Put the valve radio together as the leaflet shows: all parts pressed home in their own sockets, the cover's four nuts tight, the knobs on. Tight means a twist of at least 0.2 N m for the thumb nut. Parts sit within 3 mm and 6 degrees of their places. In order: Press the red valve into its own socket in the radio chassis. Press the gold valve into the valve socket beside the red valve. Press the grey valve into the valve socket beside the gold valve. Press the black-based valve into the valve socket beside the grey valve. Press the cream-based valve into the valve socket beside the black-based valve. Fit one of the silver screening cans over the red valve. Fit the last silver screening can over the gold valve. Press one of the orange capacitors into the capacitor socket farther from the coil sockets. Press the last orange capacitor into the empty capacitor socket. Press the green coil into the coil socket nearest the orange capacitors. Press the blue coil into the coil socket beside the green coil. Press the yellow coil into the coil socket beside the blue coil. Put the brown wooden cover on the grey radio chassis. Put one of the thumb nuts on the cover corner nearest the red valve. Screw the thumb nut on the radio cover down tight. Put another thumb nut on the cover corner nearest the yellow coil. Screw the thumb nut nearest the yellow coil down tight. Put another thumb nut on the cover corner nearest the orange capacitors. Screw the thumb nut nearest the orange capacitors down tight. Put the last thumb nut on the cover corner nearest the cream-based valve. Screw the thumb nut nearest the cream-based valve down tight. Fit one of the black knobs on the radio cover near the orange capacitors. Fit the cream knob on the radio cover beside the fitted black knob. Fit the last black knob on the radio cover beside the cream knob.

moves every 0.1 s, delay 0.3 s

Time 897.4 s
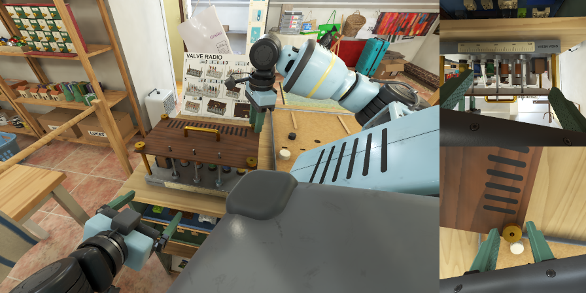C540 R533582371501600500479501598039e600549340 L469593308521545587408480533110e405559204 E445540

Re502489499
R501503500500505499500 Le498505501
R499498500500513500500e501493499
R501503499499518500500 Le498506501
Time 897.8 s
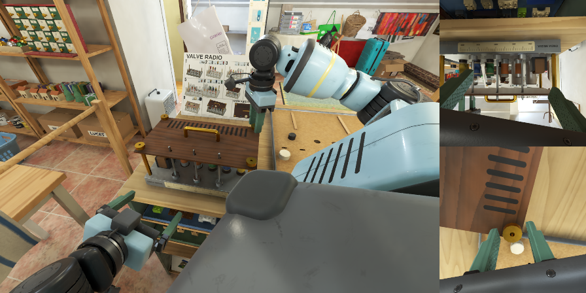C540 R533582371501600499479501598039e600548340 L469593308521545587408480533110e405559204 E445540

R500497501501517501500e502494499
R501503500500513499500 Le499505501
R499498500500510500500e501494499
R501504499499509499500 Le499505501
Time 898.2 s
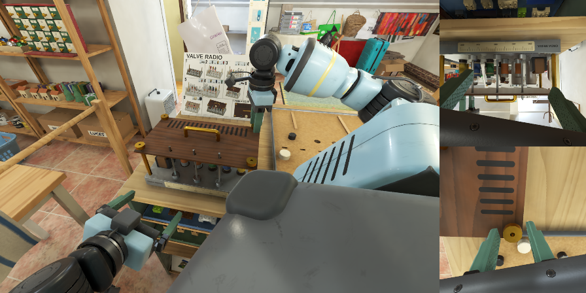C540 R533582371501600499498501600039e600547340 L469593308521545587408480533110e405559204 E445540

R500498500500509501500e502494499
R502503500499508500500 Le499505501
R501499501500507500500e503488498
R501503500 Le498505501
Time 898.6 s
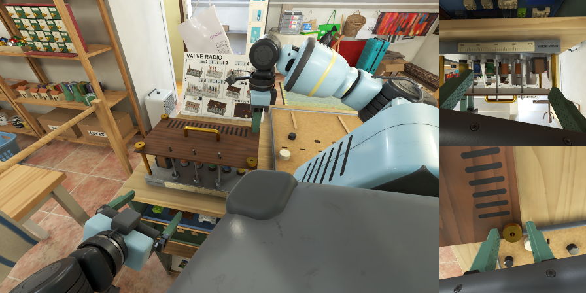C540 R533582371501600499513501599039e600547340 L469593308521545587408480533110e405559204 E445540

Re502491499
R500504500500500500500 Le498505501
Re502494498
Le498506501
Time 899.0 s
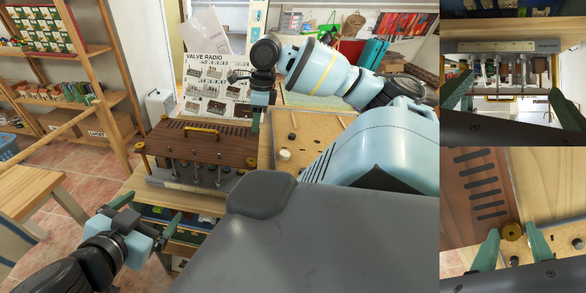C540 R533583371501600499521501598039e601545340 L469593308521545587408480533110e405559204 E445540

Re501494499
Le498505501
Re501494499
Le499505501
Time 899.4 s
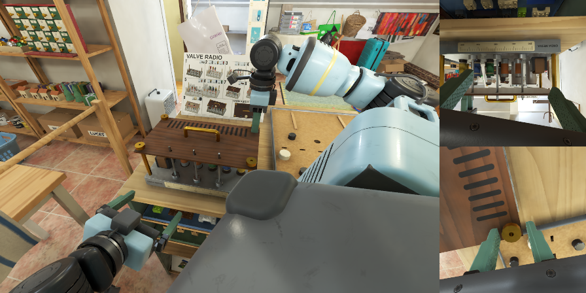C540 R533582371500600499521501598039e601545340 L469593308521545587408480533110e405559204 E445540

Re501494499
Le499506501
Re501495499
Le499505501
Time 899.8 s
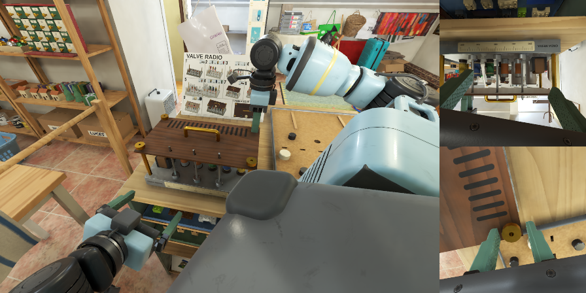C540 R533582371500600499521501598039e601545339 L469593308521545587408480533110e405559204 E445540

Re501495499
Le499504501
Re501495499
Le499504501
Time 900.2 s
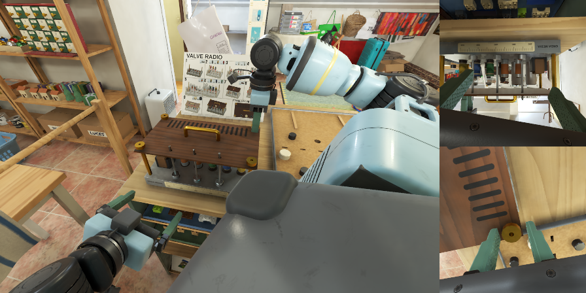C540 R534582371500600499521501598039e601544339 L469593308521545587408480533110e405559204 E445540

Re501495499
R501502500 Le499504501
Re501495499
Le499504501
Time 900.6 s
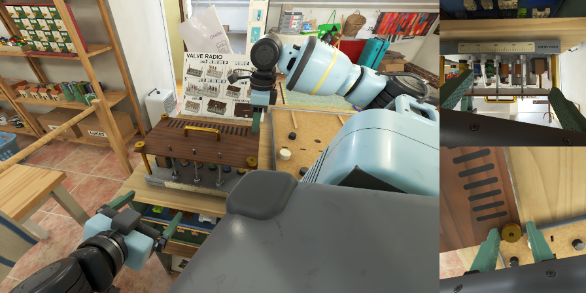C540 R534582371500600499521501598039e601544339 L469593308521545587408480533110e405559204 E445540

Re501496499
hold
hold
R500502499500500499497
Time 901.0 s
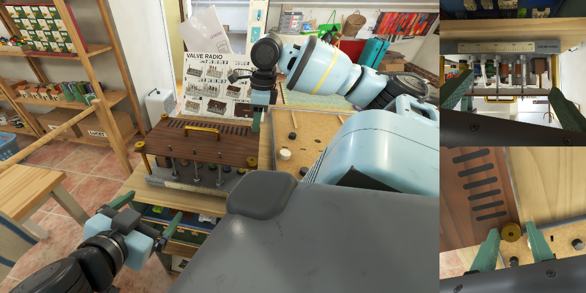C540 R534582371500600499521501598039e601544339 L469593308521545587408480533110e405559204 E445540

R500500500500500500500
R500500500500500500497
hold
R500500500500500500497
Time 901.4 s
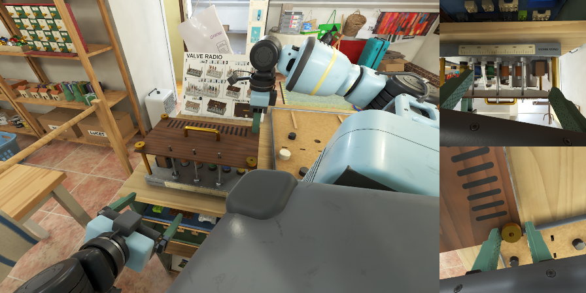C540 R534582372501600499521500598036e601544339 L469593308521545587408480533110e405560204 E445540

hold
R500500500500500500497
hold
R500500500500500500497
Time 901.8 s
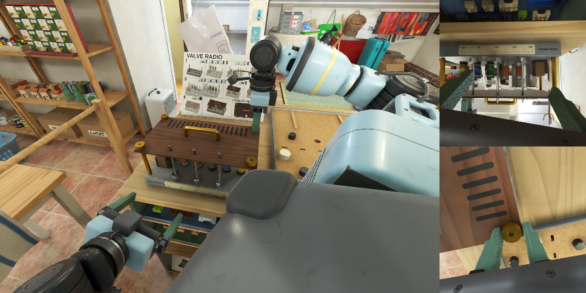C540 R534582372501600499521501598030e601544339 L469593308521545587408480533110e405559204 E445540

hold
R500500501500500500497
hold
hold
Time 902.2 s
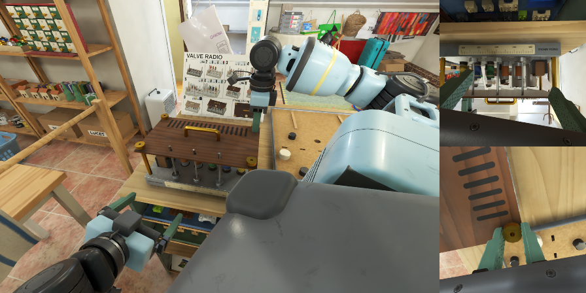C540 R534582371501600499521501598025e601544339 L469593308521545587408480533110e405559205 E445540

R500500501500500500497
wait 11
R500500500
hold
hold
hold
hold
R500500500500500500515
hold
hold
hold
hold
hold
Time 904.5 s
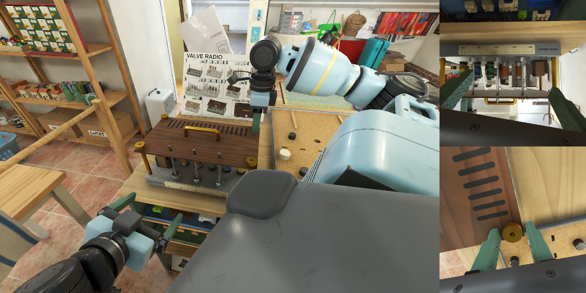C540 R534582371501600499521501598040e601544339 L469593308521545587408480533110e405559204 E445540

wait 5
R500500500500500500497
hold
R500500500500500500497
hold
R500500500500500500497
hold
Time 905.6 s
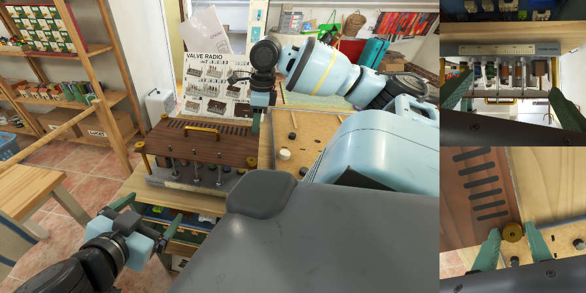C540 R534582371501600499521501598034e601544339 L469593308521545587408480533110e405559204 E445540

R500500500500500500497
hold
R500500500500500500497
hold
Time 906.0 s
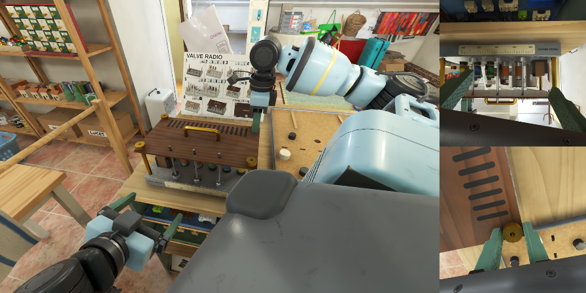C540 R534582371501600499521501598028e601544339 L469593308521545587408480533110e405559204 E445540

R500500500500500500497
hold
hold
R500500500500500500497
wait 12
R500500500500500500514
hold
hold
hold
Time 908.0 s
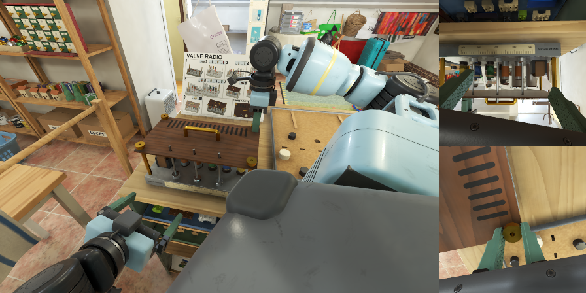C540 R534582371501600499521501598025e601544339 L469593308521545587408480533110e405559204 E445540

hold
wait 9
R500500500500496500500
R500500500500485500500
R500500500500474500500
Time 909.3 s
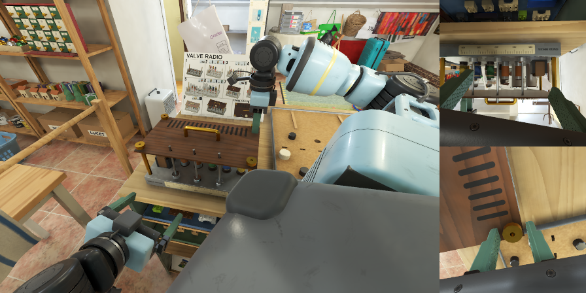C540 R534582371501600499521501598039e601544339 L469593308521545587408480533110e405559204 E445540

R500500500500469500500
R500500500500468500500
R500500500499469500500
R500500500499469500500
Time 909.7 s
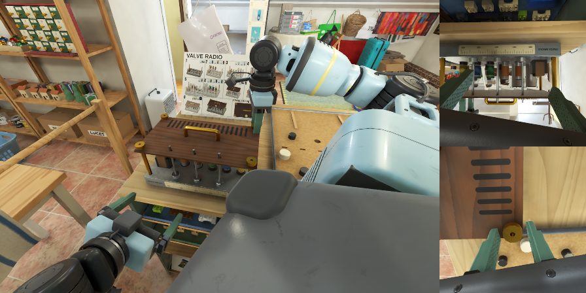C540 R534582371501600499495501600039e601544339 L469593308521545587408480533110e405559204 E445540

R500500500500469501500
R500500500500469501500
R500500500500469500500
R500500500500469500500
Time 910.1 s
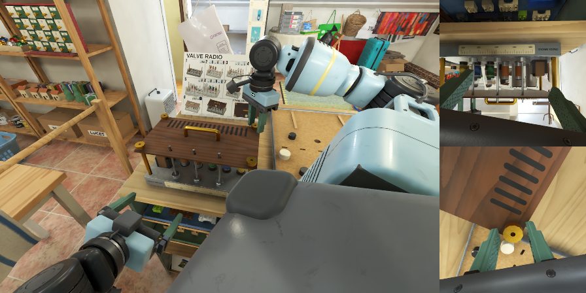C540 R534582371501600499450501587039e601544340 L469593308521545587408480533110e405559204 E445540

R500500500500469500500
R501500500499469500500
R500500499499469500500
R500500500500469500500
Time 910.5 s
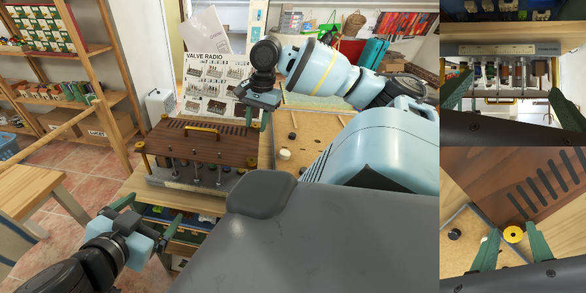C540 R534582371501600499417501555039e601545339 L469593308521545587408480533110e405559204 E445540

R500500500500469500500
R500500500500469500500
R500500500500469500500
R500500500500469501500
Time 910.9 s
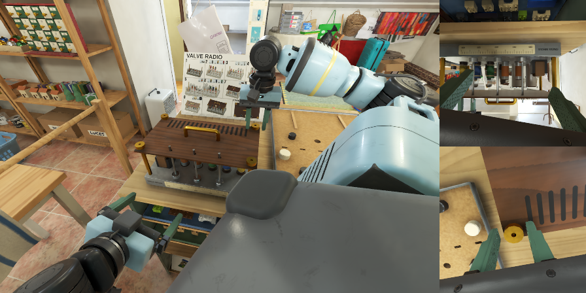C540 R534582371501600499401501512039e601545340 L469593308521545587408480533110e405559204 E445540

R500500500499469501500
R500500500499469500500
R499500500500468500500
R499500500500468500500
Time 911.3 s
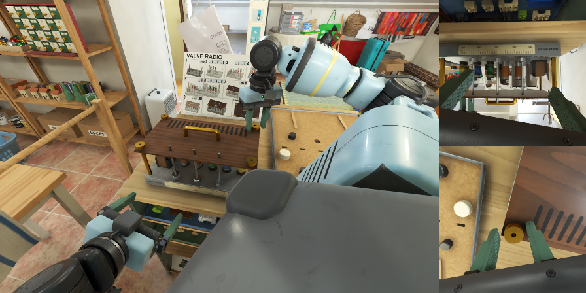C540 R534582371500600500406500467039e601545339 L469593308521545587408480533110e405559204 E445540

R500500500500469500500
R500500500500469500500
R500500500500469500500
R500500500500469500500
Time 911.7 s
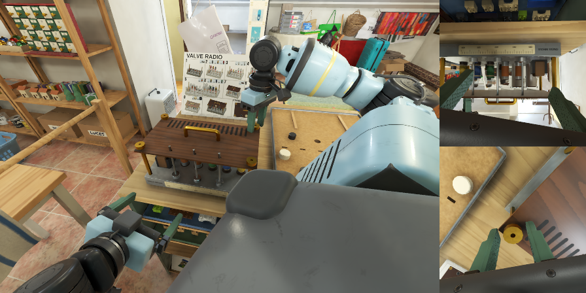C540 R534582371501600499431500427039e601546340 L469593308521545587408480533110e405559204 E445540

R500500500500473501500
R500500500500484501500
R500500500500495500500
hold
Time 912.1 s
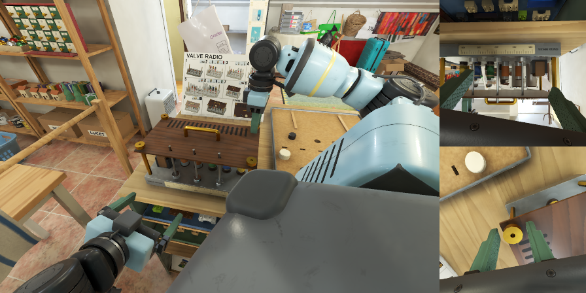C540 R534582371501600500470500404039e601546340 L469593308521545587408480533110e405559204 E445540

hold
R501500500
hold
hold
hold
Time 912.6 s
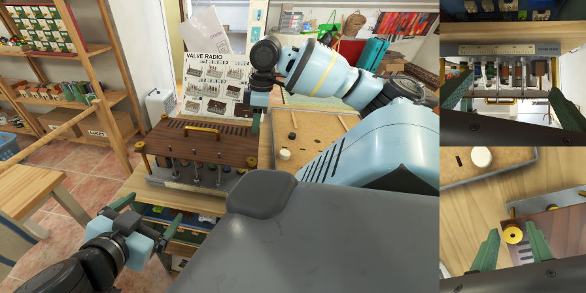C540 R534582371501600500479500402039e601546340 L469593308521545587408480533110e405559204 E445540

R500500500500500500497
R499497501501500501500
R500500500500500500497
hold
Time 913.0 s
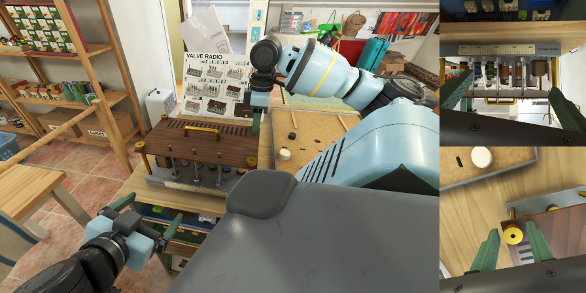C540 R534582371501600500479500402037e601546340 L469593308521545587408480533110e405559204 E445540

R500502500499500499497
hold
R500500500500500500497
hold
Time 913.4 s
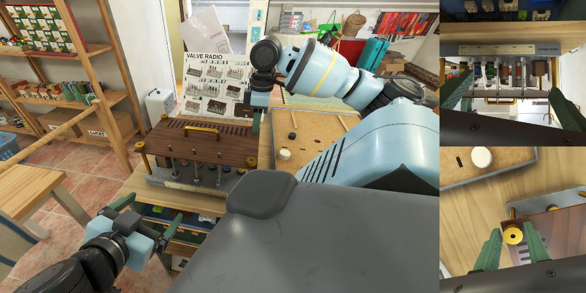C540 R534582371501600500479500402030e601546340 L469593308521545587408480533110e405559204 E445540

R500500500500500500497
hold
R500500500500500500497
hold
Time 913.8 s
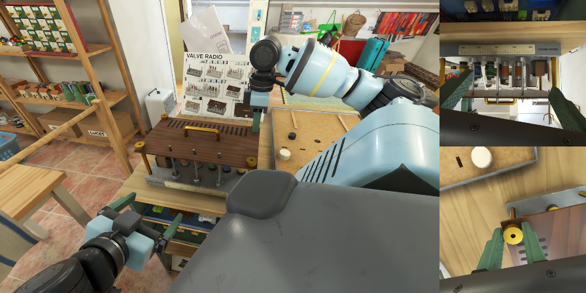C540 R534582371501600499479500402025e601546340 L469593308521545587408480533110e405559204 E445540

hold
hold
hold
R500500500500500500497
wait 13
R500500500500502500500
R500500500500508500500
R500500500500513500500
R500500500500515500500
R500500500500516500500
R500500500500516500500
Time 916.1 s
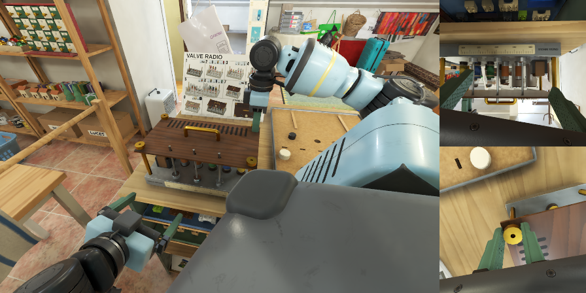C540 R534582371501600499474500403025e601546340 L469593308521545587408480533110e405559204 E445540

R500500500500516500500
R500500500500515500500
R500500500501515500500
R500500500501516500500
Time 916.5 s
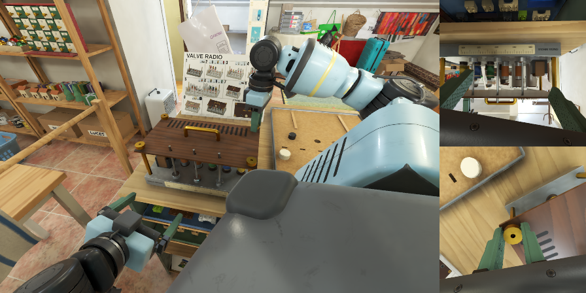C540 R534582371501600499453500412025e601546340 L469593308521545587408480533110e405559204 E445540

R500500500500516500500
R500500500500515500500
R500500501500515499500
R500500501500516499500
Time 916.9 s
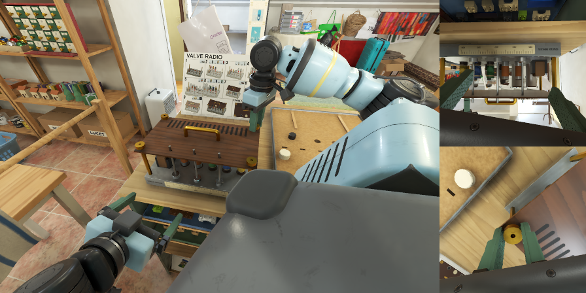C540 R534582371501600500433500425025e601546340 L469593308521545587408480533110e405559204 E445540

R500500501500516500500
R500500500500515500500
R500500500501515500500
R500500500501515500500
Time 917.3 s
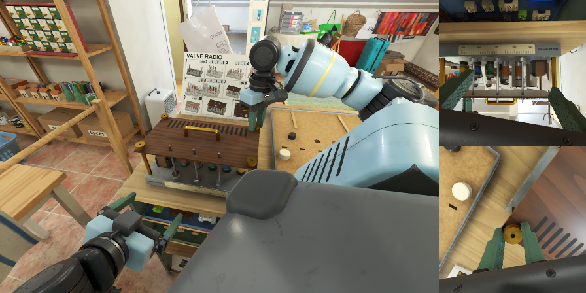C540 R534582371501600499418500443025e601546340 L469593308521545587408480533110e405559204 E445540

R500500500500514500500
R500500500500508500500
hold
hold
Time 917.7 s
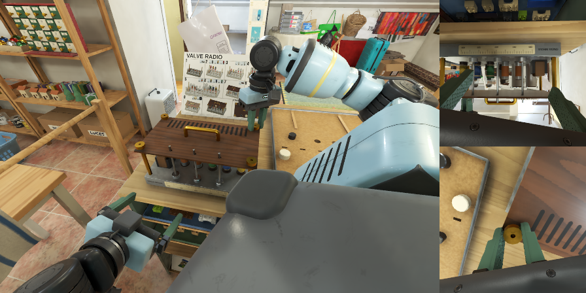C540 R534582371501600500407500463025e601547340 L469593308521545587408480533110e405559204 E445540

R500500500500505500500
R500500500500519500500
R500500500500533499500
R500500500500538499500
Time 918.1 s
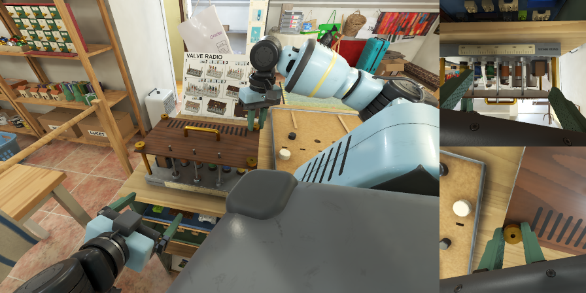C540 R534582371501600499405500470025e601547340 L469593308521545587408480533110e405559204 E445540

R500500500500539500500
R500500500500539500500
R500500500501539499500
R500500500501539499500
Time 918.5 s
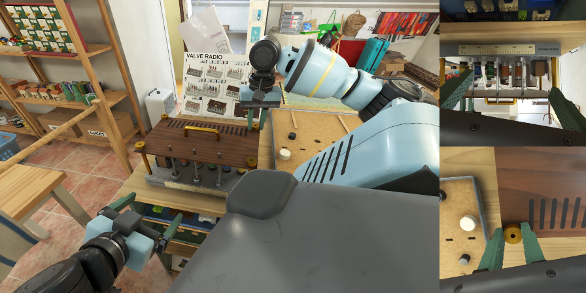C540 R533582371501600499400501509025e601547340 L469593308521545587408480533110e405559204 E445540

R500500500500539499500
R500500500500539500500
R500500500500539500500
R500500500500539500500
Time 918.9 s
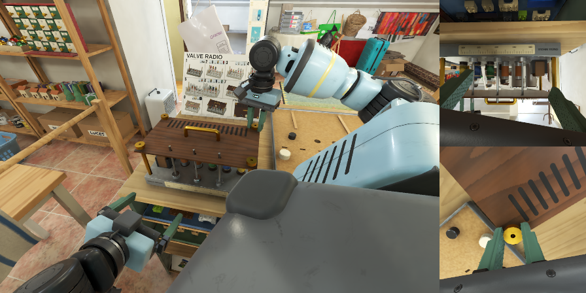C540 R533582371501600499422501563025e601547340 L469593308521545587408480533110e405559204 E445540

R500500500500535499500
R500500500500520499500
hold
R500500500500501500500
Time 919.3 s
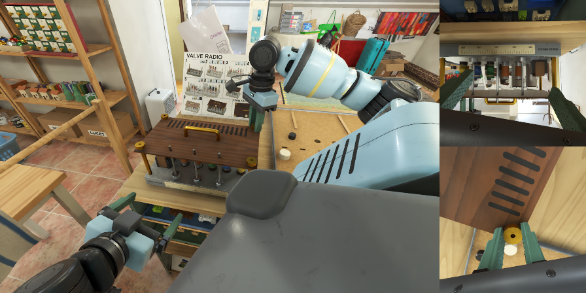C540 R533582371500600499469501595025e600547340 L469593308521545587408480533110e405559204 E445540

hold
hold
R500500500500500500514
hold
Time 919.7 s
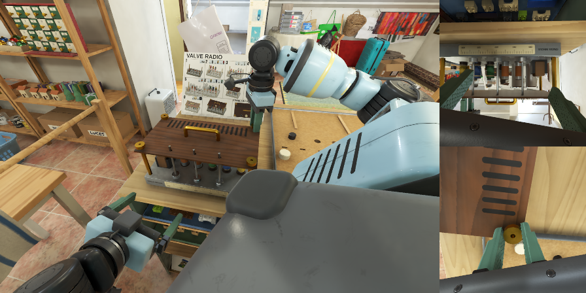C540 R533582371501600499487501599025e600547340 L469593308521545587408480533110e405559204 E445540

hold
hold
hold
hold
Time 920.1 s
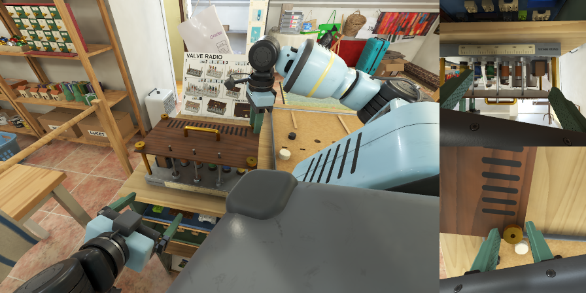C540 R533582371501600499487501599039e600547340 L469593308521545587408480533110e405559204 E445540

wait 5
R500500500500496500500
R500500500500485500500
R501500500500474500500
R501500500500469500500
R500500500500469500500
R500500500500469500500
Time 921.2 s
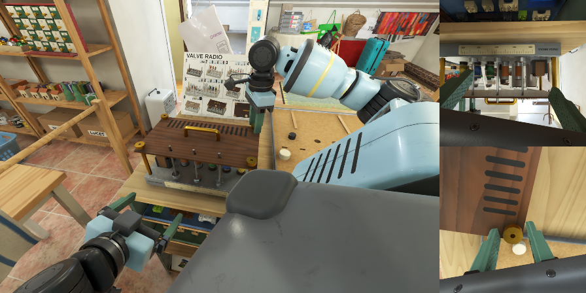C540 R533582371501600499478501597039e600547340 L469593308521545587408480533110e405559204 E445540

R500500501499469501500
R500500501499469501500
R500500500500469500500
R501500500500469500500
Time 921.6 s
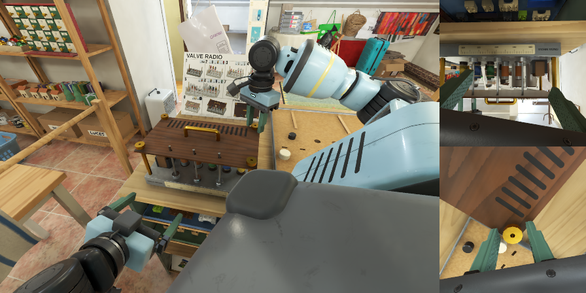C540 R533582371501600499437501577039e600548340 L469593308521545587408480533110e405559204 E445540

R501500500500469500500
R500500500500469500500
R500500500500468500500
R500500500500468500500
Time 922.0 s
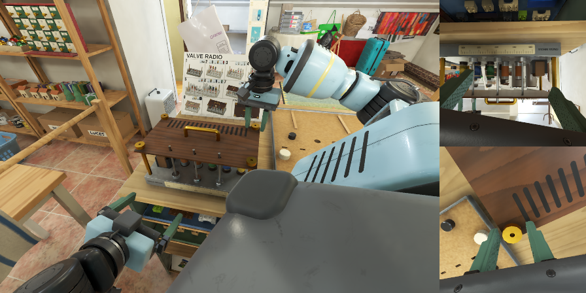C540 R533582371501600499409501541039e600548340 L469593308521545587408480533110e405559204 E445540

R500500500499469500500
R500500500499469500500
R500500500500469501500
R500500500500469501500
